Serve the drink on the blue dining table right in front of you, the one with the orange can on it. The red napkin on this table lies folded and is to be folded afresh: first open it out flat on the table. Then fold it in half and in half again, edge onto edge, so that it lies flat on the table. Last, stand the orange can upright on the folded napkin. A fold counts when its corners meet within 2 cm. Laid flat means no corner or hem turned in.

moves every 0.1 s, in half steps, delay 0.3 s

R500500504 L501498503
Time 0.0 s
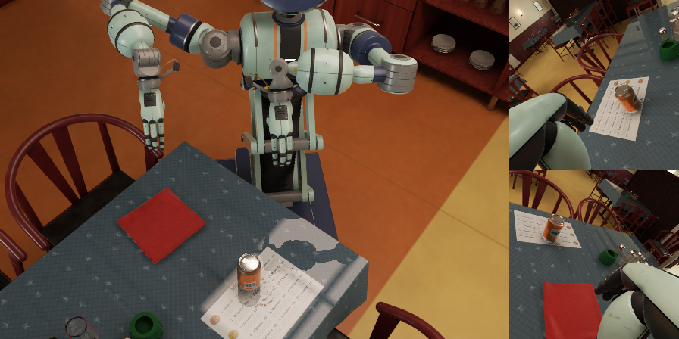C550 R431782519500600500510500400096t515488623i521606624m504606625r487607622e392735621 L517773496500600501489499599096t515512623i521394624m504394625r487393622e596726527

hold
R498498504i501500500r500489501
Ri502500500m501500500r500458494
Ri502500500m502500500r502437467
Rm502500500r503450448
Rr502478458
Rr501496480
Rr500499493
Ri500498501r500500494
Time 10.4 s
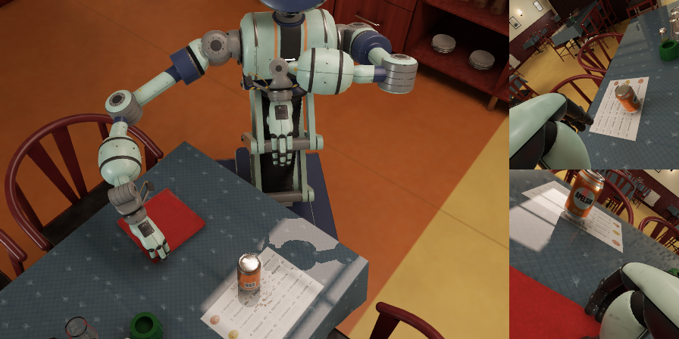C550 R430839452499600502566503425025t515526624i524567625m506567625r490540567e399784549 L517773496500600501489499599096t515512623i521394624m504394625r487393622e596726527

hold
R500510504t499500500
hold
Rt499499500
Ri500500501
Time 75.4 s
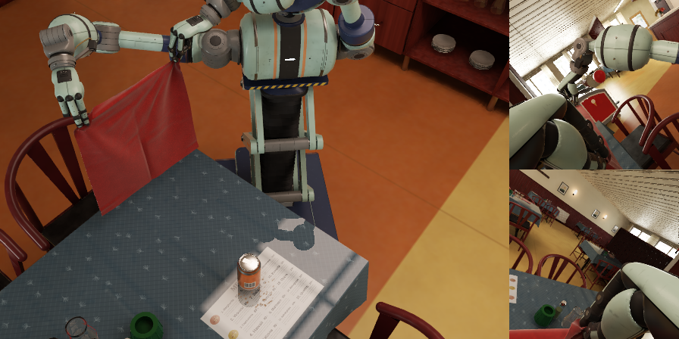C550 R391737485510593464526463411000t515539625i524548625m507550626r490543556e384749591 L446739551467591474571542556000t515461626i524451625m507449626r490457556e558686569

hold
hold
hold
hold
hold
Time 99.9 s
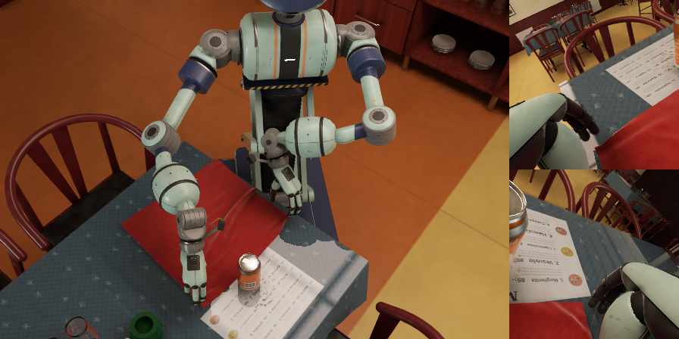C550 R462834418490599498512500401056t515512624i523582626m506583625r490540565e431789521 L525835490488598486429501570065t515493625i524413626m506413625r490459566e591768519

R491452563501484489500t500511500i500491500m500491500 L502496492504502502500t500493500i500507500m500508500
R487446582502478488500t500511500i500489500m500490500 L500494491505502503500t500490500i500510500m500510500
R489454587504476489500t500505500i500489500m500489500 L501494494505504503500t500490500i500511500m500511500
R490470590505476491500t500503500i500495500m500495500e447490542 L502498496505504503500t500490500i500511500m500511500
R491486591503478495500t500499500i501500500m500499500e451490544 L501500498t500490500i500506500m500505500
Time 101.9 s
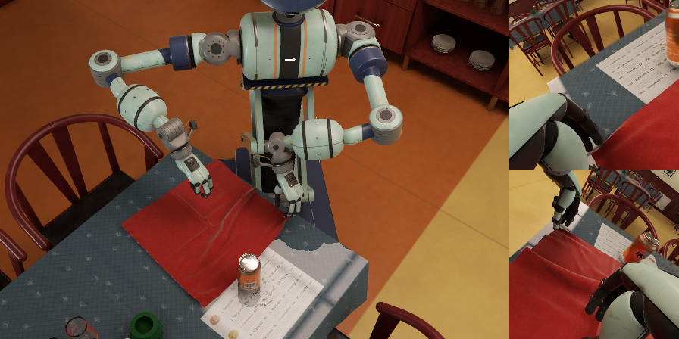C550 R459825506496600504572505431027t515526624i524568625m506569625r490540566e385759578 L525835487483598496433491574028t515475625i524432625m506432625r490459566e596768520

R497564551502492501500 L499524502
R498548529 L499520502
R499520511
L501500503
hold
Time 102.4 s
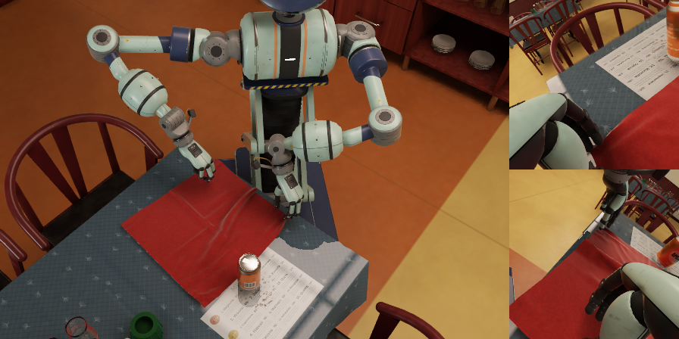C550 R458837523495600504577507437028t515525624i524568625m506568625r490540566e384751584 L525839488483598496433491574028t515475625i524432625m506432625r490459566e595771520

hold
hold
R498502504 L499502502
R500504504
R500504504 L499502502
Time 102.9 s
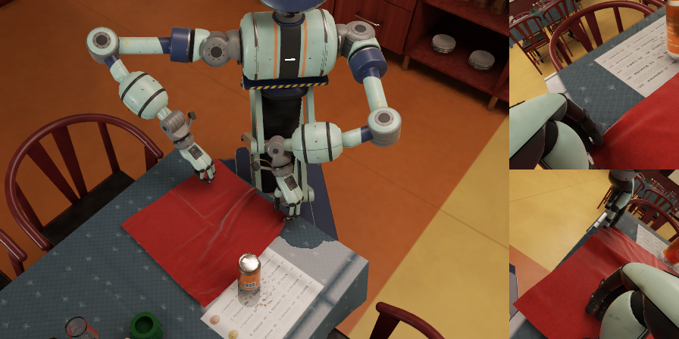C550 R458838523495600505577507437028t515525624i524568625m506568625r490540566e384751584 L525839488483598496433491574028t515475625i524432625m506432625r490459566e595771520

R499504502 L499504502
R499504502
R500504504 L498504504
R500504504
Lm500499501
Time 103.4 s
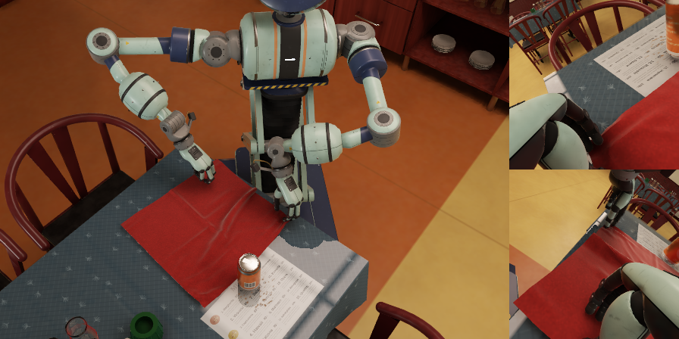C550 R458839523495600504577507437028t515525624i524568625m506568625r490540566e384752583 L525840487483598496433491574028t515475625i524432625m506432625r490459566e595771520

hold
hold
hold
Lm500498502
R496504503
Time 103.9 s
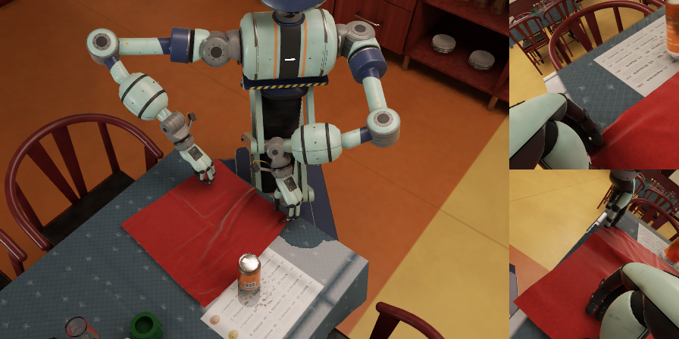C550 R458839523495600504577507437028t515525624i524568625m506568625r490540566e384752583 L525840487483598496433492574028t515475625i524432625m506433624r490459566e595771520

R489504503500498500500
R479502505500496500500i500501500 Lm500497501
R470502504499494502500 Lm500497501
R466502504499492502500
R466502504500492500500 Lm500497502
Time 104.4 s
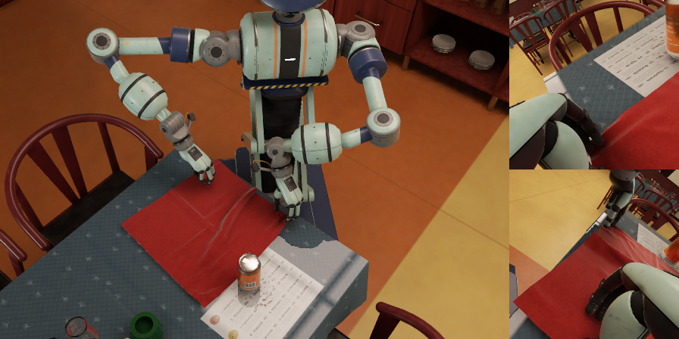C550 R457839523495600504578506438028t515525624i524568625m506568625r490540566e385750584 L525840487483598496433492574028t515475625i524432625m506433625r490459566e595771520

R469502503500494500500
R469502503502494501500i500500501
R473502504502494501500 Lm500496502
R476502503499496502500
R480502503499496502500
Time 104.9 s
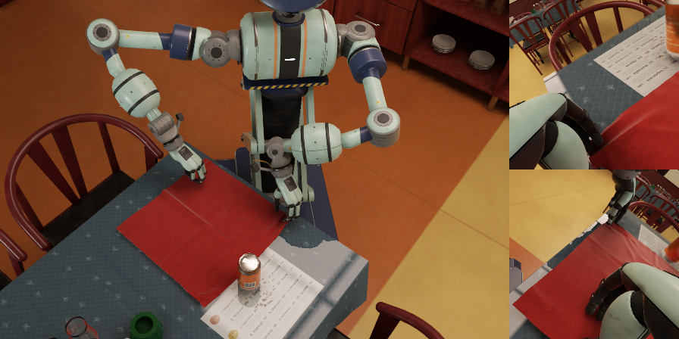C550 R449839524495600504582506443028t515525624i524568625m506568625r490540566e385744587 L525840487483598496433492574028t515475625i524432625m506432625r490459566e595771520

hold
R494502503
Lm500496502
Ri500500499
Lm500495502
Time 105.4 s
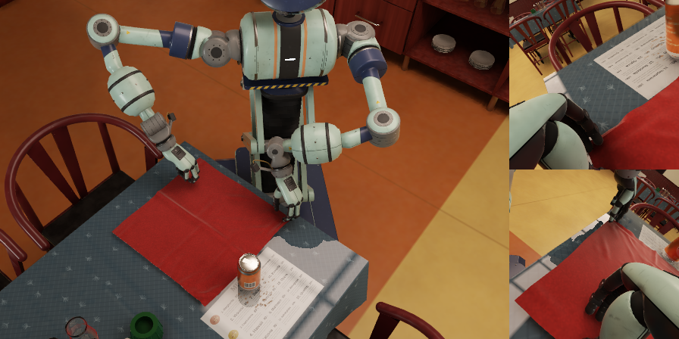C550 R445839524495600503584506445028t515525624i524569626m506568625r490540566e386742588 L525840487483598496433492574028t515475625i524432625m506432625r490459566e595771520

hold
hold
R497478489499500497500 L495484509501500498500
R493456471497502496500i500499500 L488466514501498494500
R488456439496504495500 L474464522502496492500m500500499
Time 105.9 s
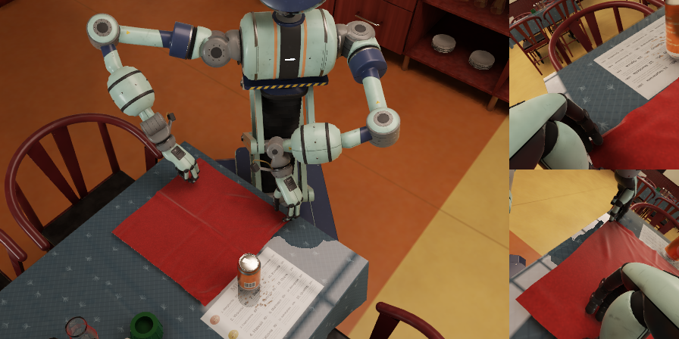C550 R444839524494600504584507445029t515525624i524569625m506568625r490540566e386742588 L525840487483598496433492574028t515475625i524432625m506432625r490459566e595771520

R483472413495504493500 L465476531503496490500m500503498
R482486404497504494500 L461490534501498489500
R483496406497502496500 L463498530500498491500m500502499e453520502
R487500411496502498500 L466500529501498494500e459532505
R488498414498504499500 L467498532503498495500m500501500
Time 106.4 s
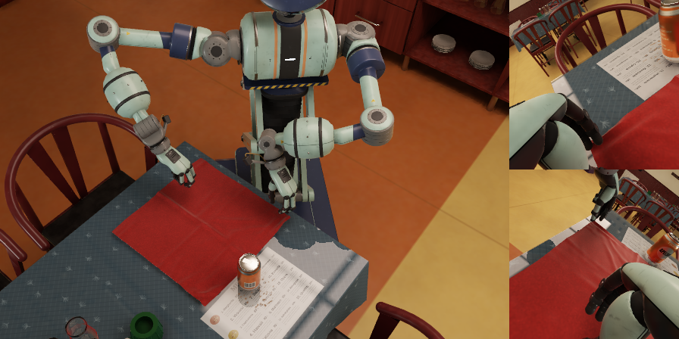C550 R441831506499600501582501443028t515525624i524568625m506568625r490540566e385750584 L518834493490599497431496572029t515475625i524432625m506430625r490459566e585769519

R486498413498504499500 L467498532502498496500
R487500411498504499500 L466498529500498496500
R487502411498504499500 L466500529501498494500
R488502414497504501500 L465500531501498494500
R488500414497504501500 L466498534500498496500
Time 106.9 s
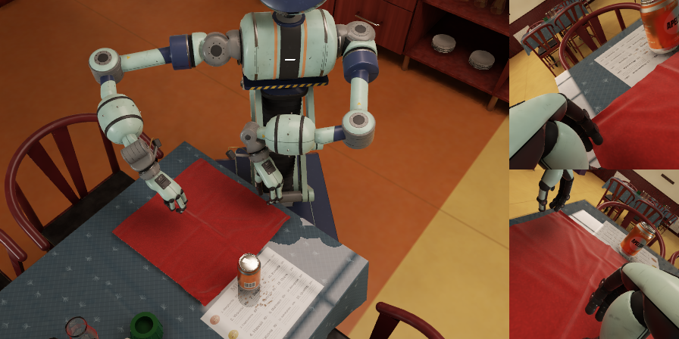C550 R438831480501600500580499440028t515525624i524568625m506568625r490540566e387771570 L509834500496600498429499571028t515475625i524432625m506432625r490459566e573774520

R490500415 L466498534500498496500
R489502416497502501500 L464500533502498496500
R489508419497504501500e565528410 L462504532502500496500e459500512
R489524424e572522409 L461520534501500498500e458506514
R490536431497500501500e577520412 L461532534e464524519
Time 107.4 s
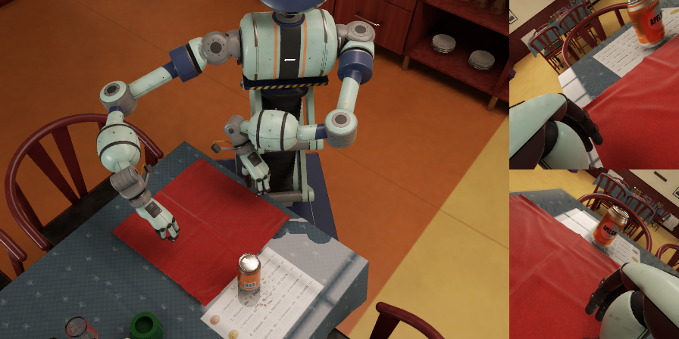C550 R435832456502600500579498438028t515525624i524568625m506568625r490540566e399785551 L500834508500600499428501569028t515475625i524432625m506432625r490459566e561776523

R494528460 L477524522e482526513
hold
R498498504
L500498504
hold
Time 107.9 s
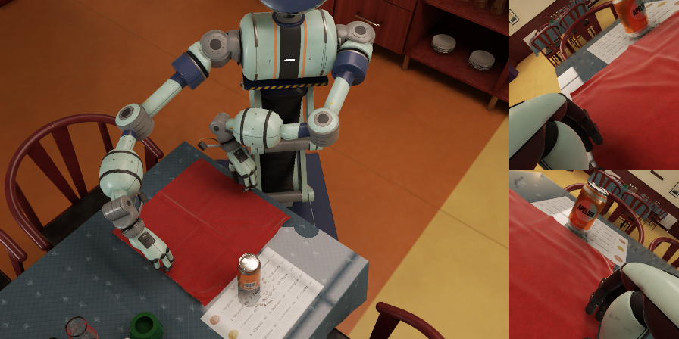C550 R433838441502600499578498438028t515525624i524568625m506568625r490540566e410788538 L493839514501600499428501569028t515475625i524432625m506432625r490459566e553779527

hold
hold
R496498507504502502500 L499502502501500503500
R493500510506502501500 L497506501e509514500
L498506499502500501500
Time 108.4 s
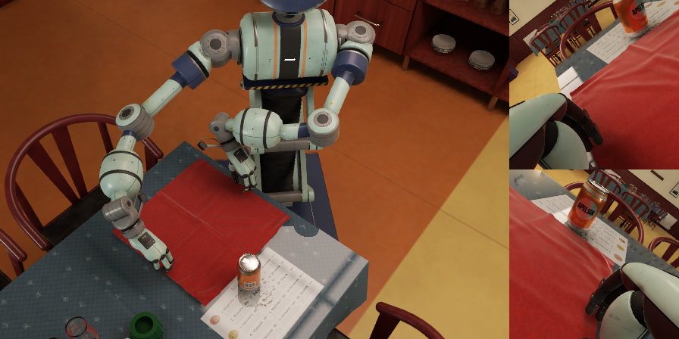C550 R433838441502600499578498438028t515525624i524568625m506568625r490540566e409788538 L493839514501600499428501569028t515475625i524432625m506432625r490459566e553779527

R500500504502500501500
hold
hold
hold
R500500504 L500500504
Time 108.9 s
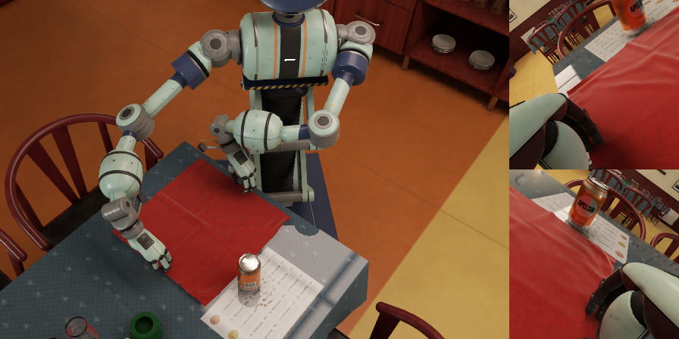C550 R432839442501600503578501437028t515525624i524568625m506568625r490540566e410787537 L492840514500600500428500569028t515475625i524432625m506432625r490459566e553781527

R500504504 L501504503
R502506505 L499506502
R502504505 L499506502
R500506504 Lt500500499
hold
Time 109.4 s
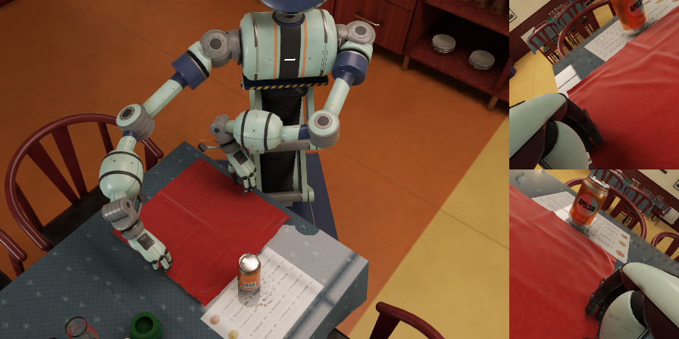C550 R432839442501600502578501437028t515525624i524568625m506568625r490540566e410788537 L492841514500600500428500569028t515475625i524432625m506432625r490459566e553781527

R500508504
Rt500501500
Rm500501501
Lt501496500i500501500m500502500r500500499
Lt501491498i500504499m500504499r500500497
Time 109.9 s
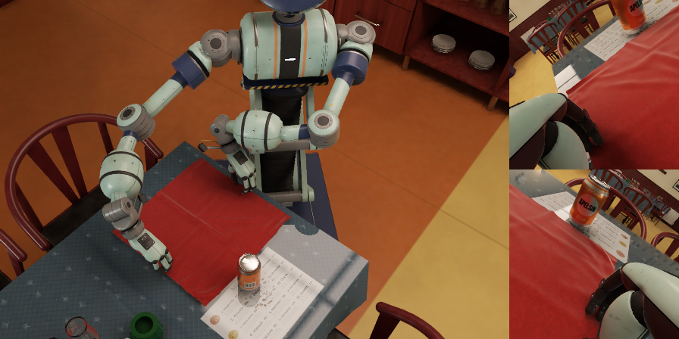C550 R432839442501600502578501437028t515525624i524568625m506568625r490540566e410788537 L492841514500600500428500569028t515475624i524432625m506432625r490459566e553781527

Lt501490498m500504499
Rm500502501 Lt500494499r500500497
Lt500500501r500500497
Lt500503501i500500501m500500501
Rt500502500i500499500m500499500 Lt500501500i500501500m500501500r500499498
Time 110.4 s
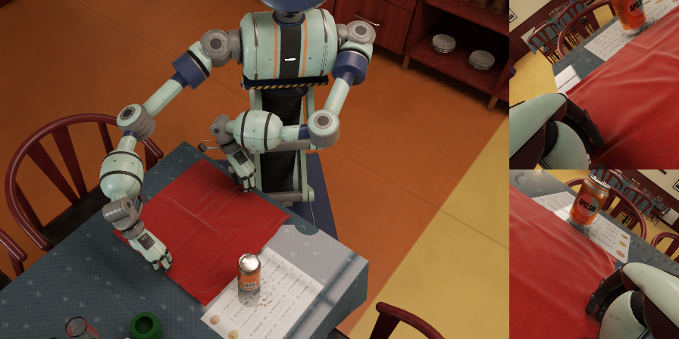C550 R432839442501600502578501437027t515525624i524568625m506568625r490540566e410788537 L492841514500600500428500569016t516467622i524436624m506436624r490459563e553781527

Rt500505500i500496500m500496500 Lt500495499i499504500m500504500r500499498
R498506504 Lt501490497i499506499m500506498r500499498
Rt500504500i500496500m500496500 Lt501490497r500499497
R500506504t500504500i500496500m500496500 L501504503t500493498i500504499m500504499
Ri500496500 Lr500499498
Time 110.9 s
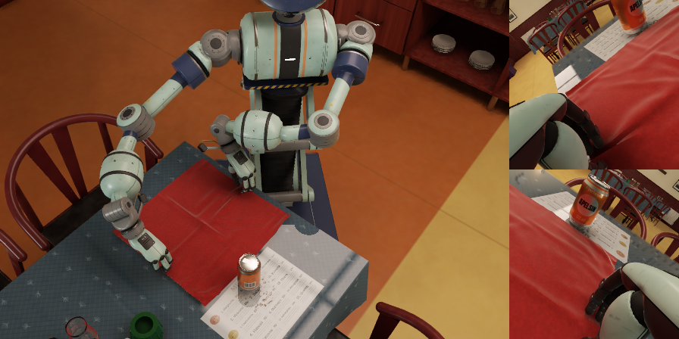C550 R432839442501600502578501437022t515528624i524566625m506565625r490540566e410788537 L492841514500600500428500569011t516464622i523439624m506439624r490458559e553781527

Rt500503500i500496500m500496500 Lt500498500i500502500m500502500
Rt500503500i500496500m500496500 L499504502t500497500i500502500m500502500
Rt500503500i500496500 Li500503500m500502500
Rt500503500i500496500m500496500 Lt500496499m500503500
Rt500503500i500496500 Lt500495499i499503500r500500499
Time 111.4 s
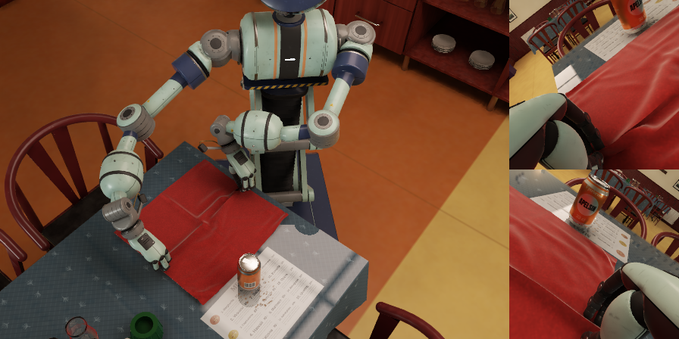C550 R432839442501600502578501437010t515533624i524559625m506559625r490540566e410788537 L492841514500600500428500569000t516457621i523444623m506444623r490457556e553782527

Rt500503500i500496500m500496500 Li499504499m500503499
Rt500503500i500496500m500496500 Lt501494498
Rt500503500i500496500 Lt501493498i500505499m499504499
Rt500503501i500496500m500496501 L499504502
Rt500504500i500495499
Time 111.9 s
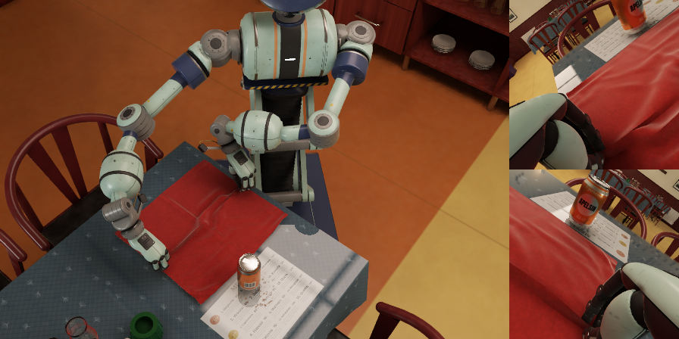C550 R432839442501600502578501437000t515538624i524553625m506553625r490540566e410788537 L492841514500600500428500569000t516457622i523445624m506445623r490457555e553782527

Rt500506500m500495500 L499504502t500492497i499505499m500503499
Ri499498499m500499499 Lm500503499
Rt501511497i498496499m500496498r500501499
Rt501517493i497493497m499493496r500500497 Lt501491497i499506498m500504498
R500506504t502520492i497490496m499490495
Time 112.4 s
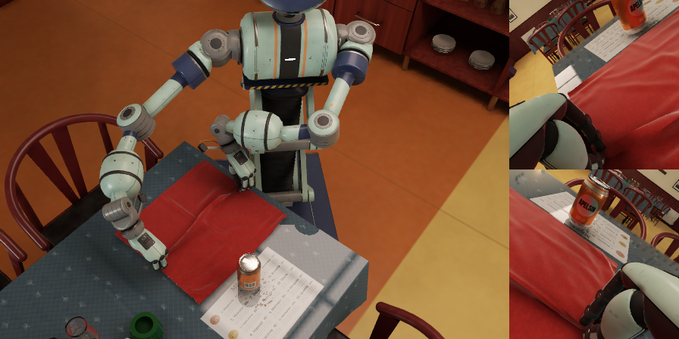C550 R432839442501600502578501437000t515538626i525549625m507550626r490540566e410788537 L492841514500600500428500569000t516457622i523446624m506447624r490457555e553781527

R500506504r500500497
Rr500500497
Ri497492497r500500497
Rr500500497
Rr500501497 Lt500490496
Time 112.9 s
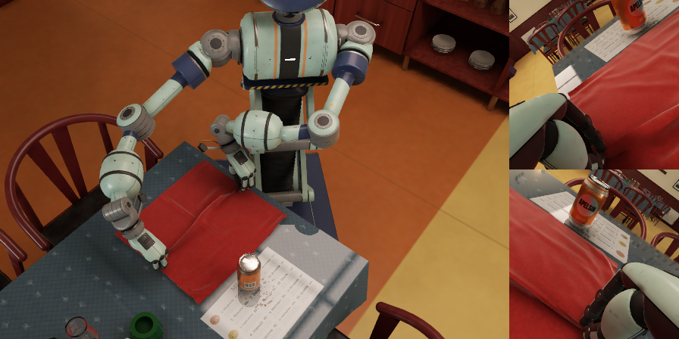C550 R432839442501600502578501437000t515539625i525548625m507551626r490540563e410788537 L492841514500600500428500569000t516457622i524446625m506447624r490457555e553781527

R500494504r500501497 L499492502
R498470504 L500466504502502501500e507476490
R495444504498500499500r500501498 L499444506503506504500e510458485
R495434509497500501500 L498434508504508505500e515456485
R493432512497500501500r500501499 L493434510507510504500e513460489
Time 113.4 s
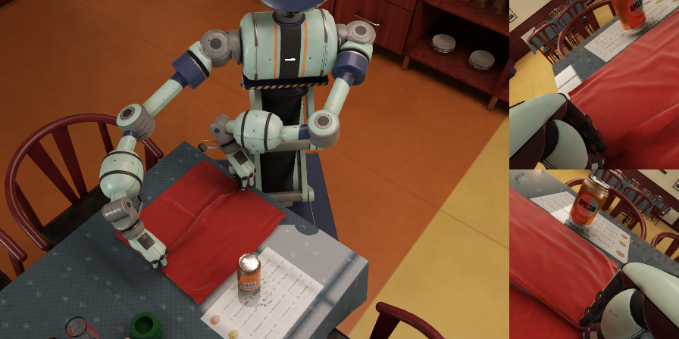C550 R432838442501600503578501437000t516539625i524548625m508550626r490541558e410787537 L492839514500600500428500570000t516457622i524446625m506447624r490457555e553779527

R489436512497500501500r500501499 L490436510507512504500e515458490
R488438509 L489438512506512506500e512454491
R489436512 L489438512506510506500e507436492
R490436515e513492480 L488438514505510503500e505424496
R485436515e510480482 L485436515505510503500e503420499
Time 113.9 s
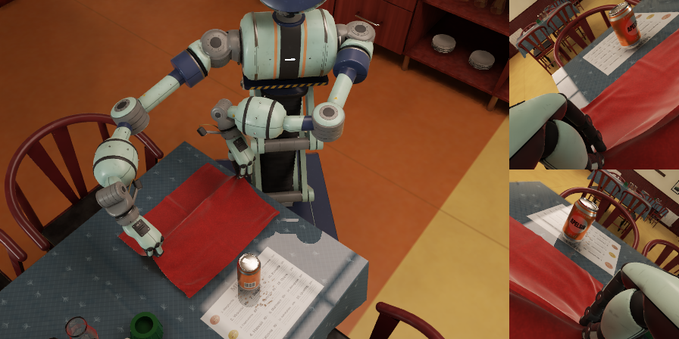C550 R429820444500600500578500437000t516539625i524548625m508550626r490543556e405780539 L490821516495600506436493576000t516457622i524446625m506447624r490457555e555767524

R485436515 L483436514507508504500e504422505
R482438515 L482440515507508504500e504426509
R483442518 L481440517506508506500e501426514
R480442521 L480442521504508505500e498426520
R476442523 L476444523505506503500e493440521
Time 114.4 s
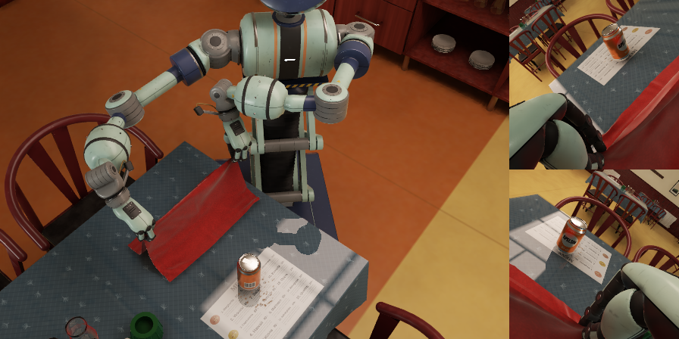C550 R426803447500600500578500437000t516539625i524548625m508550626r490543556e403774540 L486804519492599512443486581000t516457622i524446625m506447624r490457555e554745525

R472444526 L472446526505506503500e490450522
R477458522 L477458522e492462519
R489478512 L487476511502502501500e498484508
hold
hold
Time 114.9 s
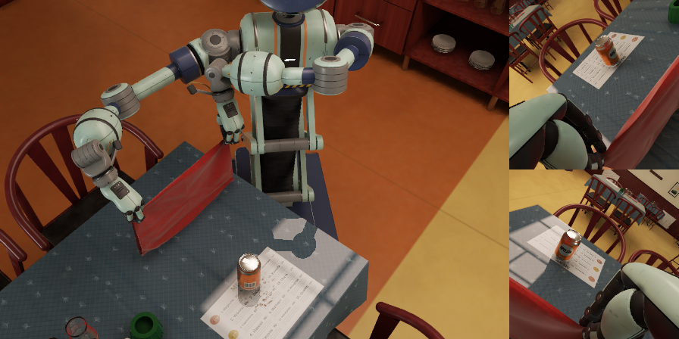C550 R420789452500600500578500437000t516539625i524548625m508550626r490543556e400768542 L480791524490598516448481583000t516457622i524446625m506447624r490457555e551727532

hold
hold
hold
R501498507
hold
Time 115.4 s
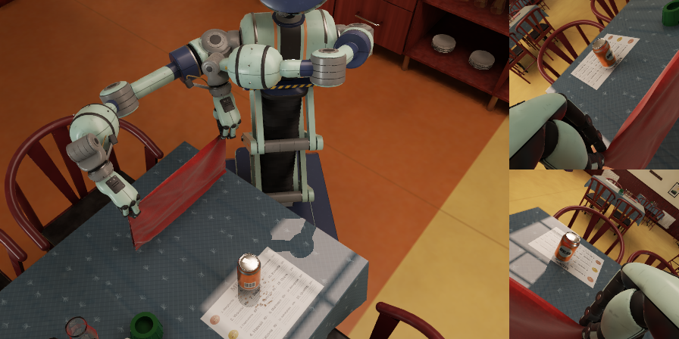C550 R419788452500600501578500437000t516539625i524548625m508550626r490543556e400768542 L479789524490598517448480583000t516457622i524446625m506447624r490457555e550726533

R500500504 L500498504
L500498504
hold
hold
hold
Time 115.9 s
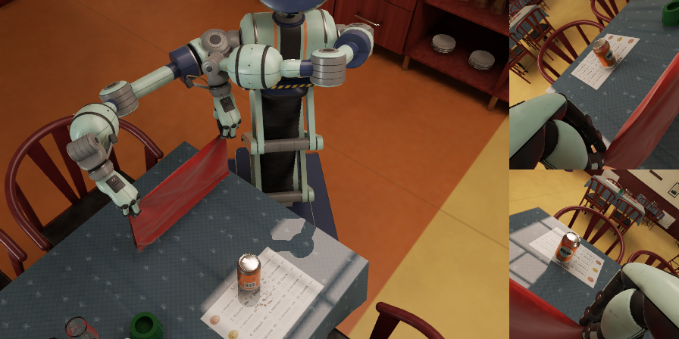C550 R419788453500600501578500437000t516539625i524548625m508550626r490543556e400768543 L479789525490598517448480583000t516457622i524446625m506447624r490457555e550726533

hold
hold
hold
hold
hold
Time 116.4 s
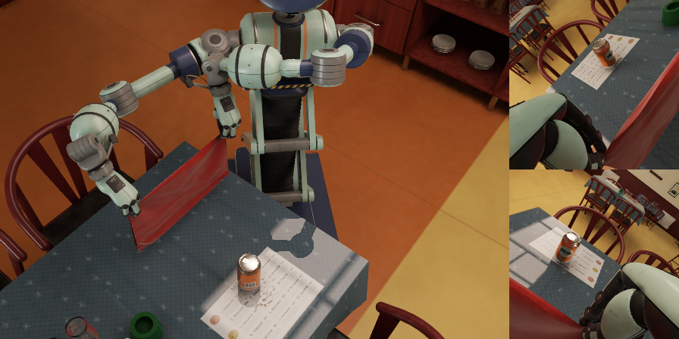C550 R419788453500600501578500437000t516539625i524548625m508550626r490543556e400768543 L479789525490598517448480583000t516457622i524446625m506447624r490457555e550726533

hold
hold
hold
hold
hold
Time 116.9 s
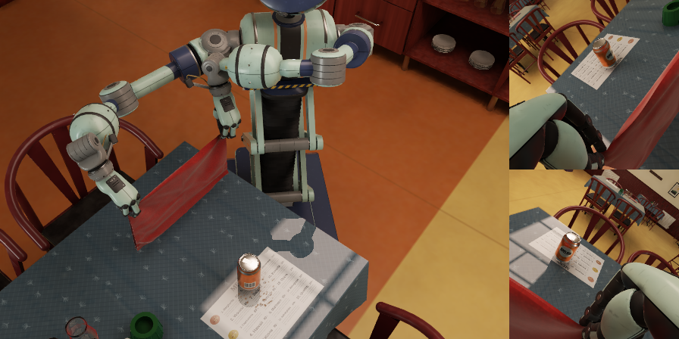C550 R419788453500600501578500437000t516539625i524548625m508550626r490543556e400768543 L479789525490598517448480583000t516457622i524446625m506447624r490457555e550726533

hold
hold
hold
hold
hold
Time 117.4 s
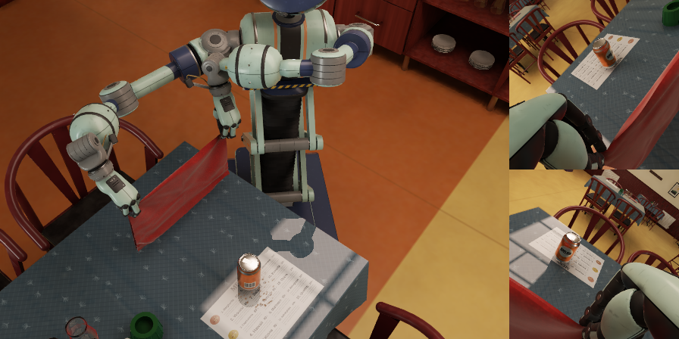C550 R419788453500600501578500437000t516539625i524548625m508550626r490543556e400768543 L479789525490598517448481583000t516457622i524446625m506447624r490457555e550726533

hold
hold
hold
hold
hold
